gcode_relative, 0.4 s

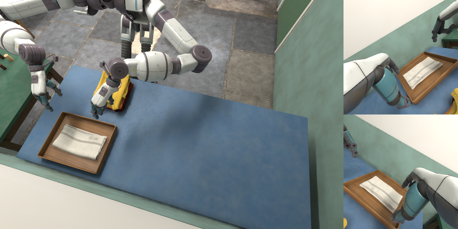R 758 -122 226, 20 15 -97, 96 16 22, 60, tips 21 4 153, 21 113 155, 9 55 92. L 746 161 227, 19 -15 -97, -93 28 -22, 60, tips 21 -3 153, 21 -113 155, 8 -54 93. Base. Camera 1040 615 1053, -38 -11 -92, -23 97 -2

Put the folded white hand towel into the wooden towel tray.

T1 G91 G1 X-53.1 Y-1.1 Z15.5 A-2.2 B-0.5 C-1.7 S68.5
T1 M100 (thumb) 0.0 -3.8 0.0
T1 M100 (index) -0.1 4.5 0.1
T2 G91 G1 X-55.4 Y36.5 Z13.5 A2.1 B-0.1 C-0.1 S69.6
T2 M100 (thumb) -0.1 4.9 0.0
T2 M100 (index) -0.1 -5.4 0.1
